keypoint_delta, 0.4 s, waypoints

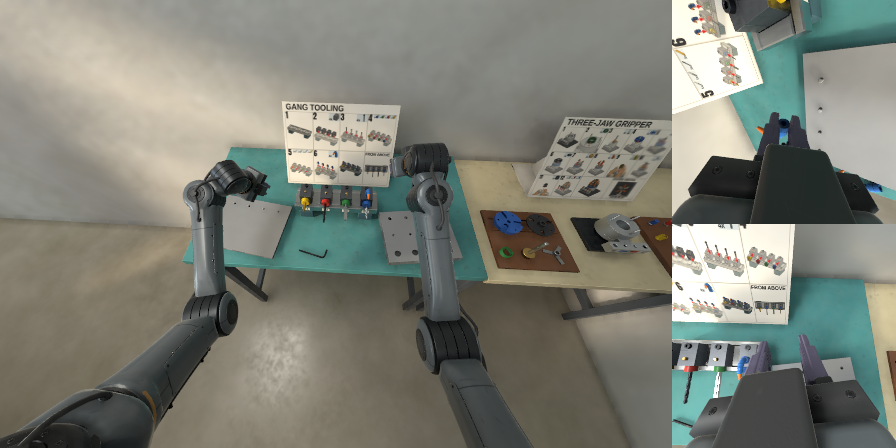R 196 493 488, 3 75 66, 98 -14 11, 42. L -250 608 501, 9 85 53, -48 50 -72, 16. Base. Head 15 60. Camera 1590, 0 86 51, 100 0 0

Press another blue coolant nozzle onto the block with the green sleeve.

R549459520488517468473515490 L577489475544443570534451534 B500500500
